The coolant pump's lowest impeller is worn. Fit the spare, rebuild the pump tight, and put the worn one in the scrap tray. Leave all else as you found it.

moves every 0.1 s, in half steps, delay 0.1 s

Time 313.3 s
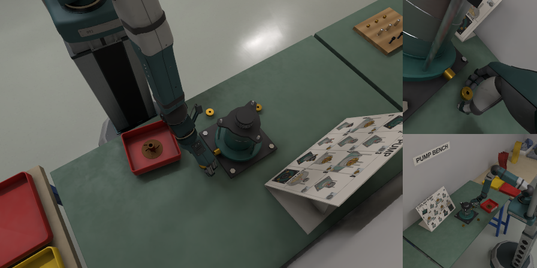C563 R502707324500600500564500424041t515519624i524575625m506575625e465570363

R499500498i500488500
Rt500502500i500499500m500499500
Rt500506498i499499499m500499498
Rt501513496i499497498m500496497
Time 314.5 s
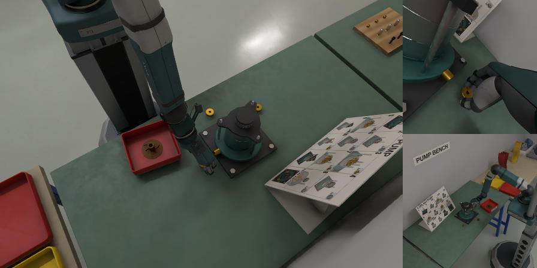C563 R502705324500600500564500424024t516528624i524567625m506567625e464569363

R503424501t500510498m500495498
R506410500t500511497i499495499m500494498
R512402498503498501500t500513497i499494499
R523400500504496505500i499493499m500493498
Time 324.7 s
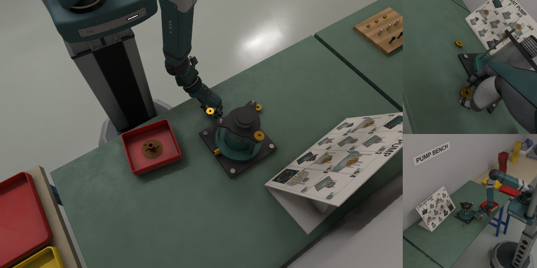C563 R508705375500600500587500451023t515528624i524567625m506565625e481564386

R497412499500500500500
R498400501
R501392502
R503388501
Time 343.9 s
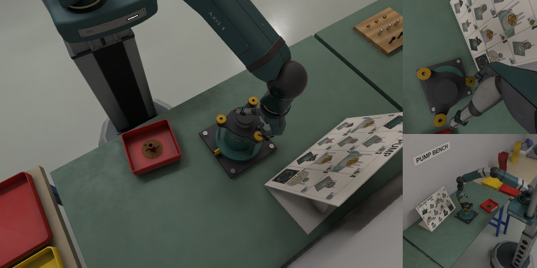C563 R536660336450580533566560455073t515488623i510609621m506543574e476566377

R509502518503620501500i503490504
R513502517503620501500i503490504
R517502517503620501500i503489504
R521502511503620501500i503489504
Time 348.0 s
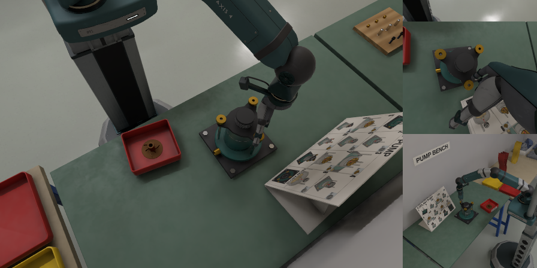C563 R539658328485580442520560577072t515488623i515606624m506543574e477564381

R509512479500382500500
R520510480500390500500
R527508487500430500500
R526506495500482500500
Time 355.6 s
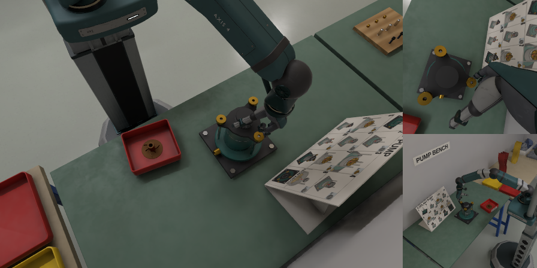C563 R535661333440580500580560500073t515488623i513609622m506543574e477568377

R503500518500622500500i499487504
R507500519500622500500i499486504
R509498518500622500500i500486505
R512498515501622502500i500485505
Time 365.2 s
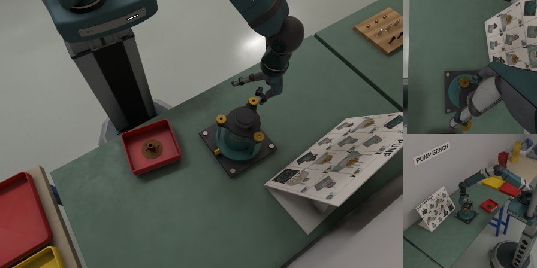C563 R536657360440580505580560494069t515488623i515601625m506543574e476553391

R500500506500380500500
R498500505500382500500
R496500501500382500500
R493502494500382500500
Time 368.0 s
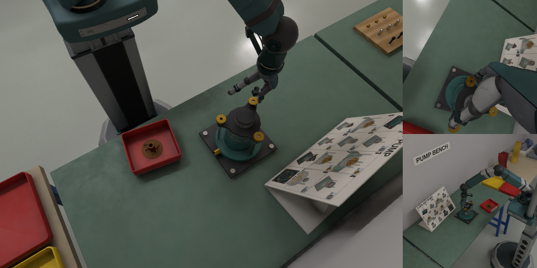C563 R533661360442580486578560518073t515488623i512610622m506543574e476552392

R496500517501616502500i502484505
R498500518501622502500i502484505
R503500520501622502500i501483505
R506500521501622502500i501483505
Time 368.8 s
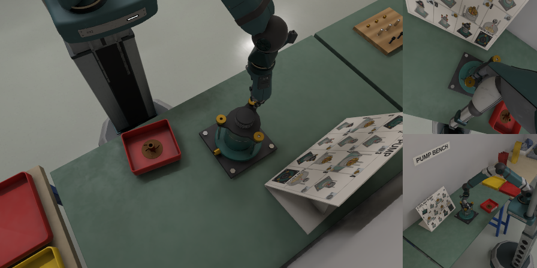C563 R539661368492580559513560421072t515488623i516608623m506543574e473548393

R521500511501620502500
R524500508501620502500i499481505
R526500501501620502500
R528500496500622500500i500480505
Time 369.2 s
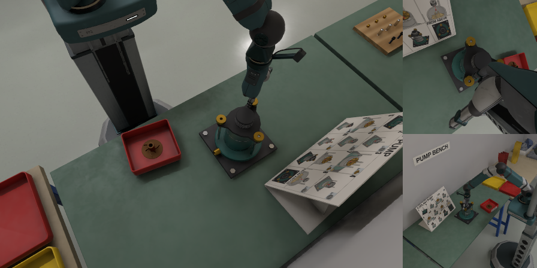C563 R544661368540580545447560441072t515488623i515608623m506543574e473547395

R529498487499622498500
R526496484497610499500i503481505
R516494509499530498500i505482505
R506492543499440496500i506485504
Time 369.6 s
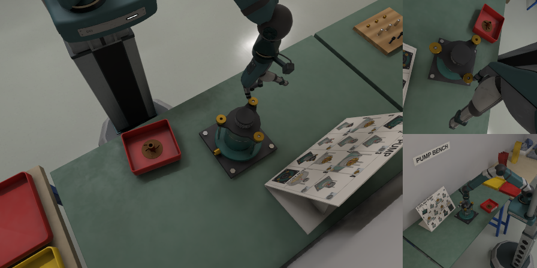C563 R549661365559581499419559502070t515488623i511603624m506543574e476549397

R480490542499392498500i504496501
R460488524500382500500i500513497
R453488501500380500500i499517496
R456492487500380500500
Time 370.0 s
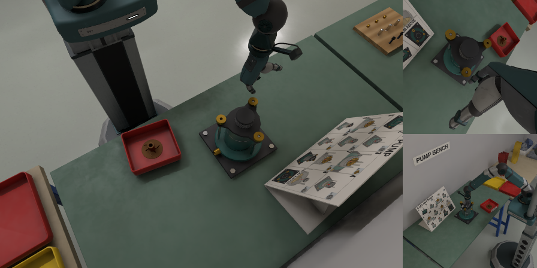C563 R545659373549580534434560455064t515488623i516592627m506543574e472545398

R464498479500380500500
R473500474500380500500i500502499
R482502468500380500500
R492502467500382500500
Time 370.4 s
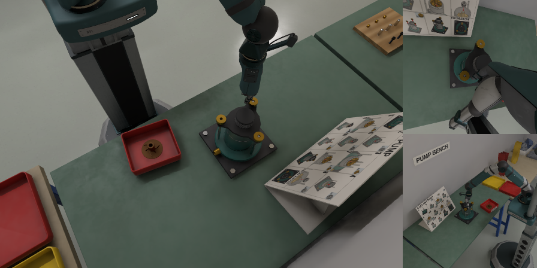C563 R536658370505580560494560420071t515488623i515605624m506543574e470544394

R501500470500382500500
R510500477500382500500
R513500484500380500500
R515500490500380500500
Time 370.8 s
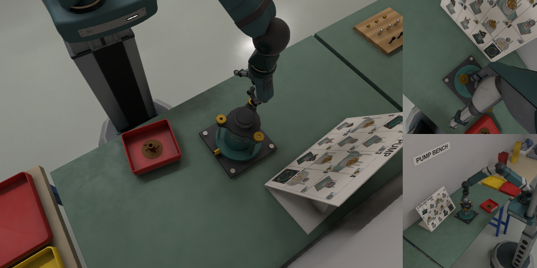C563 R534658363456580542558560445069t515488623i515601625m506543574e473550390

R516500496500382500500
R513500499500382500500
R508500503500382500500
R504498505500382500500
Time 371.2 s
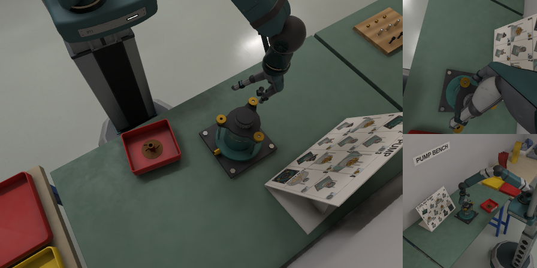C563 R537658359440580492579560510069t515488623i515601625m506543574e477554391

R500498504500382500500
R496498501500380500500
R493500498500380500500
R493502492500382500500
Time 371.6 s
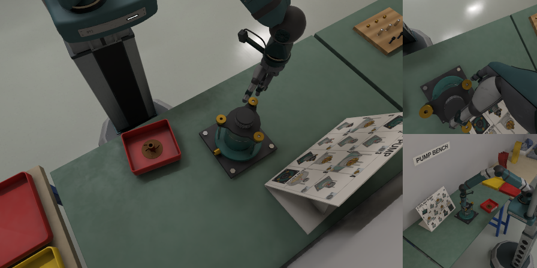C563 R538658359468580449542560568069t515488623i515601625m506543574e477552395

R495506487500382500500
R500510483500382500500
R511514483501382502500
R521514483500386500500
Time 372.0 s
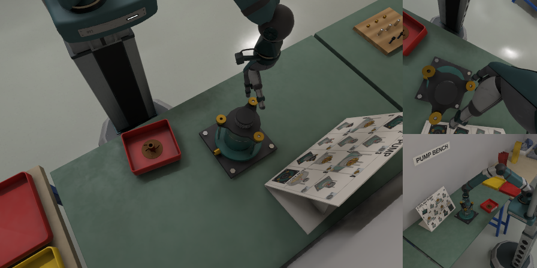C563 R539659356520580443474560575069t515488623i515601625m506543574e474548395

R527510492500426500500
R525502499500476500500
R511498500500540500500i499504499
R496500495499586498500i497502499
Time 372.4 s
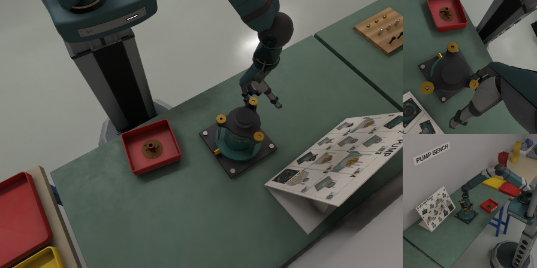C563 R544661355546580462438560551071t515488623i518605624m506543574e476551394

R495502498499572498500i497501499
R500500500499532498500i496498500
R504500499i496496501
Ri495495501
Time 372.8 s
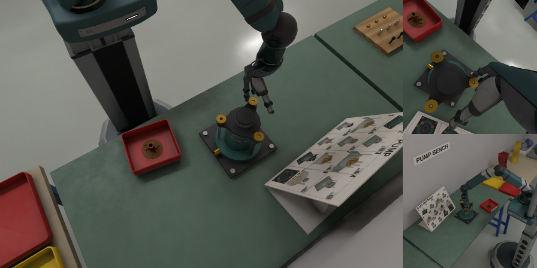C563 R542661354526580446464560572073t515488623i519610622m506543574e476552394

R504500499499504498500
R497498499499538498500i494493502
R489498500499584498500i494492502
R484498502499612498500
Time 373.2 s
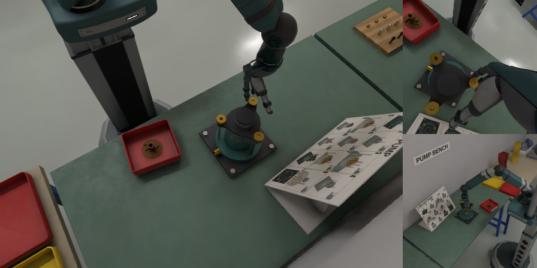C563 R541661353520580444472560575073t515488623i517610622m506543574e477552394

R482498505499622498500i495490503
R486498508499624498500i495489503
R488500509499624498500i496488504
R492500512499624498500i496486504
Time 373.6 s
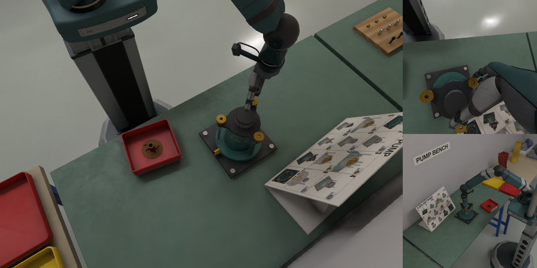C563 R535661356471580447537560571074t515488623i515611621m506543574e477553393

R492498512499624498500i497485504
R490498514499624498500i498485504
R491500516499624498500i499485504
R494500517500622500500i501484505
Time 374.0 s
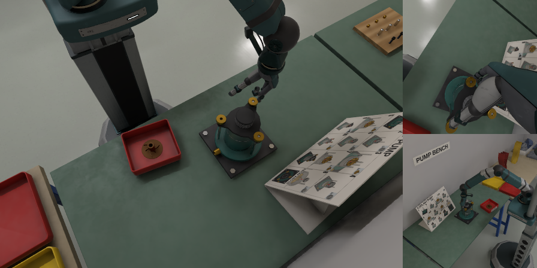C563 R533661361441580489578560515073t515488623i512609622m506543574e476552392

R497498520500622500500
R501500521501622502500i502483505
R503500520501622502500
R509500518501622502500i502482505
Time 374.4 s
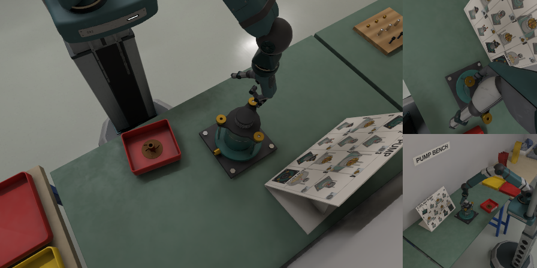C563 R535661366455580539561560448073t515488623i513608622m506543574e474550392

R513500518501622502500i502482505
R519500516501622502500
R520500514501622502500i502482504
R523500509501620502500
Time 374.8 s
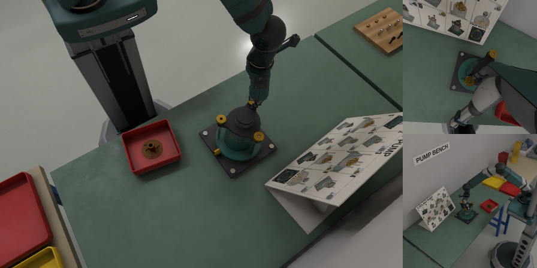C563 R540661369502580560498560420072t515488623i515608623m506543574e473548393

R524500506501620502500
R524500502500620500500i500481505
R526500496500620500500
R525500488500620500500
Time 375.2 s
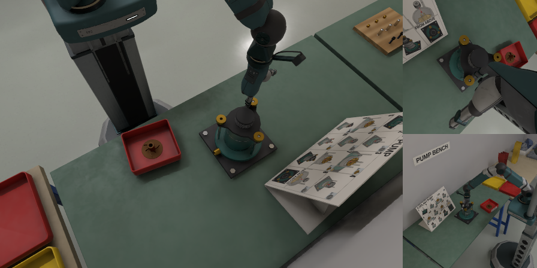C563 R546661367547580537437560451073t515488623i516609622m506543574e474548395

R523500481499618498500
R518498502499552496500
R512494538499460496500
R493482543499402498500i504485504
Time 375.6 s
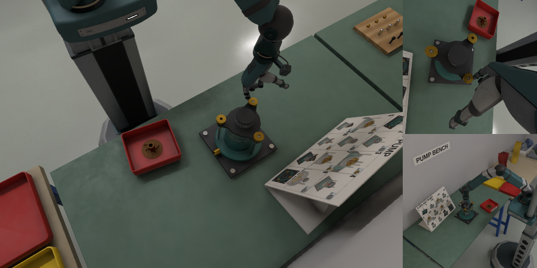C563 R549661365559580498420559503071t515488623i513604624m506543574e476549397

R465472526500386500500i502501500
R450464504500384500500i500512498
R449466489500386500500i499514497
R451478478500384500500i499510497
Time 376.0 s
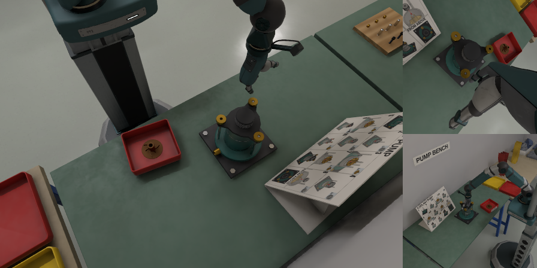C563 R543656372544580541441560446066t515488623i516595626m506543574e470543398

R453490466500384500500
R456498457500384500500
R460500451500386500500i500503499
R466500451500386500500
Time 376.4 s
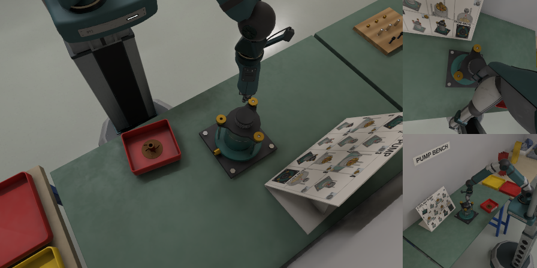C563 R531653366498580560503560420069t515488623i515601625m506543574e466541393

R473498452500386500500
R475498456500384500500
R477498462500384500500
R477500468500384500500
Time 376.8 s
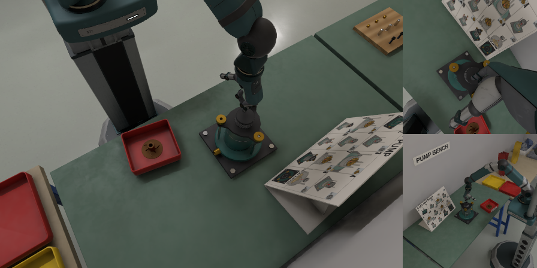C563 R523652355453580538562560450071t515488623i515604624m506543574e466544388

R476500475500386500500
R475500479500386500500
R472498483500386500500
R471498485501384502500
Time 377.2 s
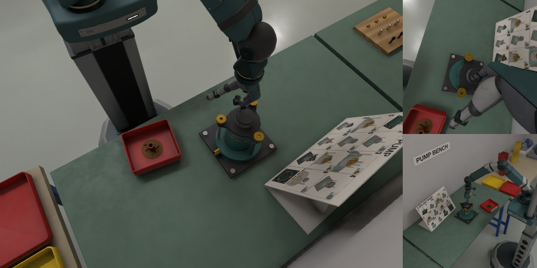C563 R518652347441580489579560514070t515488623i515604624m506543574e466544387

R472498487501386502500
R476500488500386500500
R480502486500384500500
R488512485500384500500
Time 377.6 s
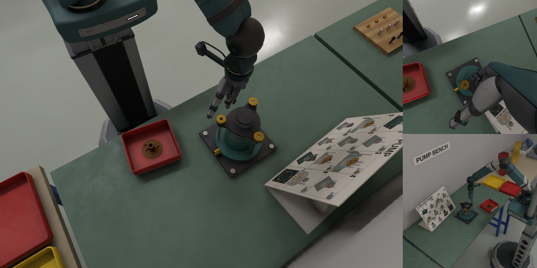C563 R513652343469580448541560568070t515488623i515604624m506543574e462540389

R496524484500388500500
R499522487501420502500
R500510496500466500500
R500502500500492500500
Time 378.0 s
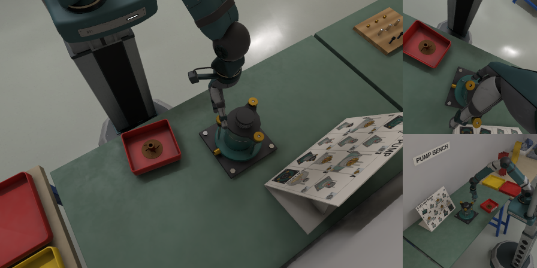C563 R513656339513580441482560578070t515488623i515604624m506543574e461539388

hold
hold
hold
R508512493500454500500
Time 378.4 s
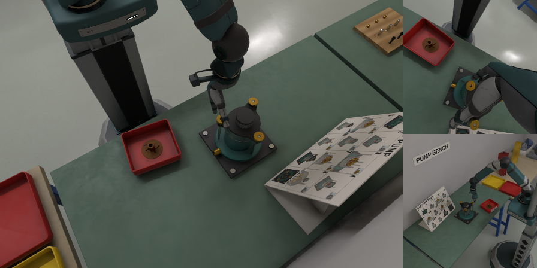C563 R513656339516580442479560577070t515488623i515604624m506543574e461539388

R518524485500414500500
R525520486500434500500
R525510493500484500500
R509502496499546498500
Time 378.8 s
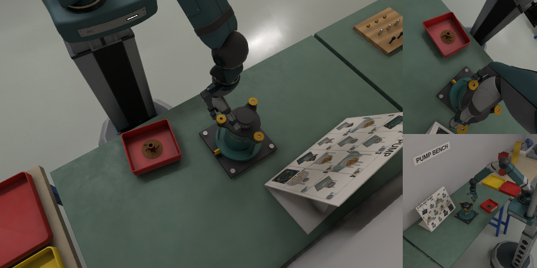C563 R517660338537580453450560563071t515488623i516605624m506543574e462542386

R492502497497594499500
R486500497497616499500i497497501
R485500501497622499500
R485500506497624499500i495495501
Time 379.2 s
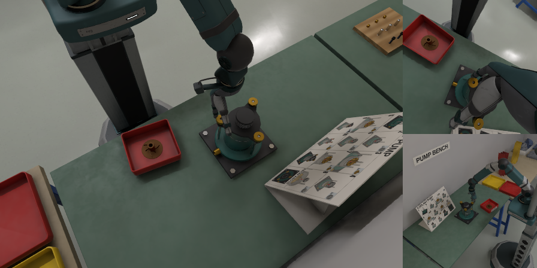C563 R514660337507580441489559580073t515488623i520609623m506543574e464543386

R486500509497624499500i493494501
R487500511497624497500i492493502
R490500512497622497500i494492502
R491500516499622498500i494490503
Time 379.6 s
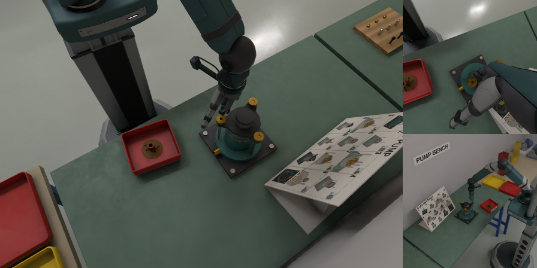C563 R509660341458580457555560558074t515488623i517610622m506543574e464544385

R494500517500624500500i496489504
R496500519500624500500i497488504
R499500520499622498500i498487504
R501500519500622500500i499487504
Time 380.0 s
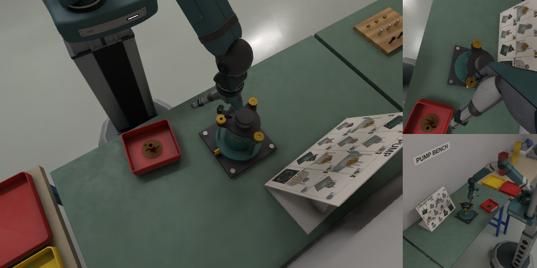C563 R508660347440580505579561494073t515488623i513610622m506543574e463544384

R503500518500622500500i500487504
R506500517500622500500i500486505
R509500518501622502500i501485505
R513500517503622501500i501485505
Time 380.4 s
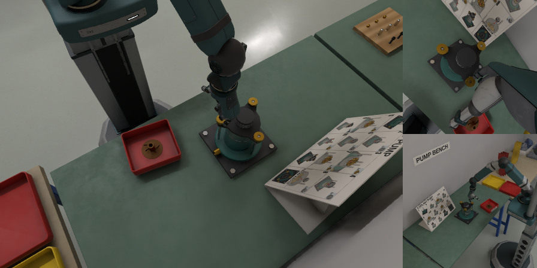C563 R511660351467580549546559434073t515488623i513609622m506543574e461542385

R514500514503622501500i501485505
R515500511503622501500i501484505
R521502509503622501500
R524502506501620502500i501483505
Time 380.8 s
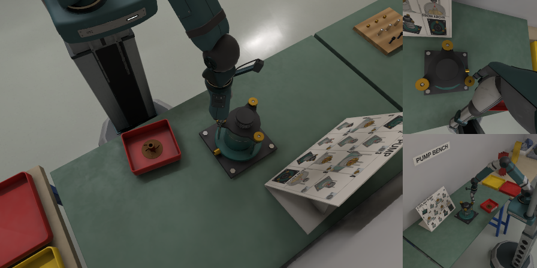C563 R516660352518580557477560423073t515488623i514608622m506543574e460540386

R527500498501620502500i502482505
R529500491500622500500
R527500481497620499500i504482505
R522498474497620499500
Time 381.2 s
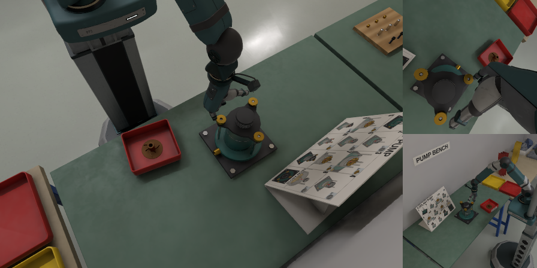C563 R521660350555580523425560470072t515488623i512607623m506543574e461540388

R517498477497604499500i505483505
R516496509499522498500i506483505
R514492542499432496500
R490488542499390496500i505489503
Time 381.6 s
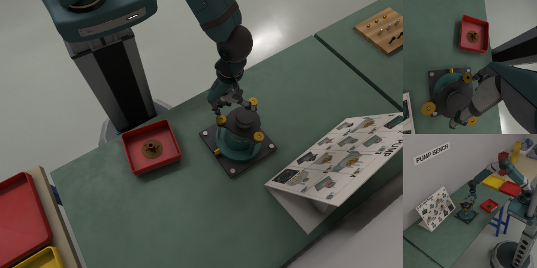C563 R524660348558581488421559517069t515488623i514601625m506543574e464541389

R464488529499380498500i500506499
R453488511500380500500i498514496
R455492500500380500500i497514496
R461496487500380500500
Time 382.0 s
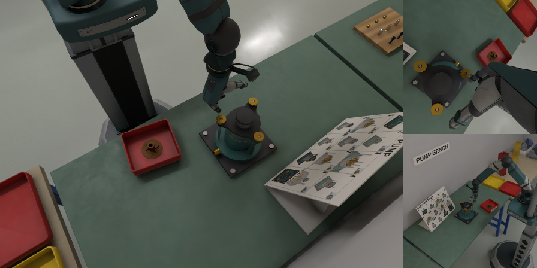C563 R519658356548580536436560452067t515488623i517597627m506543574e459536391

R469500480500380500500i499506498
R479500472500382500500
R488500468500382500500
R498500471500380500500
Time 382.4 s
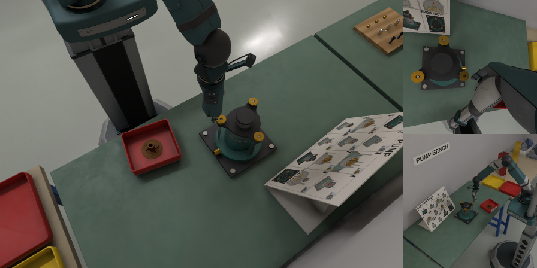C563 R510657353503580560497560420071t515488623i515605624m506543574e457538386

R505500474500380500500
R511500479500380500500
R514500486500382500500
R514500492500382500500
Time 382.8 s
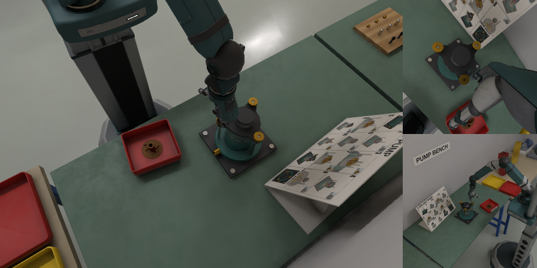C563 R509657346455580540560560448071t515488623i515605624m506543574e460543383

R513498499500390500500
R507500502500430500500
R502500499500474500500
hold
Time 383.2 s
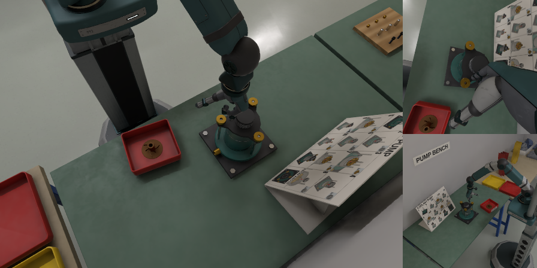C563 R511657344440580499580560502071t515488623i515605624m506543574e464545384

hold
R501500504500452500500
R502500506500402500500
R500500504500384500500
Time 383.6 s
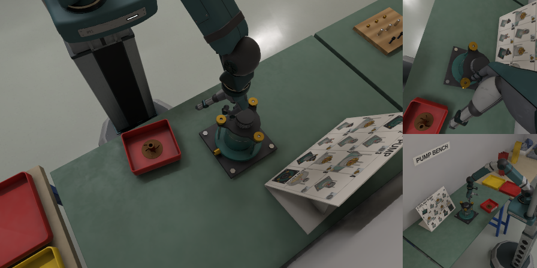C563 R511657343441580489579560514071t515488623i515605624m506543574e464545384

R496500501500382500500
R495500498500382500500
R492502495500380500500
R494506489500382500500
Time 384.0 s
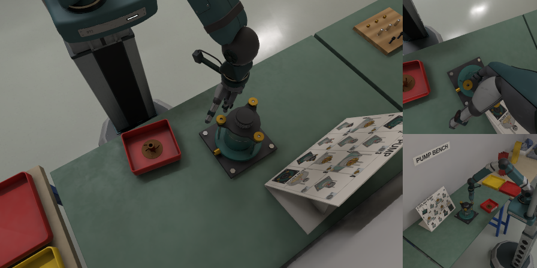C563 R512657342471580447539560569071t515488623i515605624m506543574e463542388

R500510483500382500500
R509512477500382500500
R516512479500390500500
R523508487500430500500
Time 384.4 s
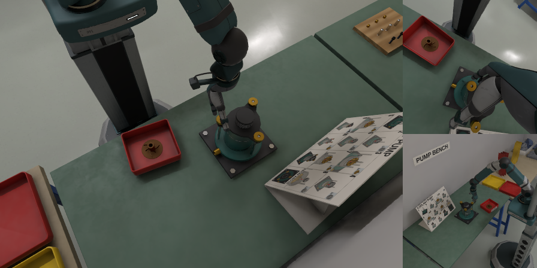C563 R514659339522580444471560574071t515488623i515606624m506543574e462541387

R526504495500482500500
R510500498500544500500
R492498497500594500500
R485500499499618498500i497496501
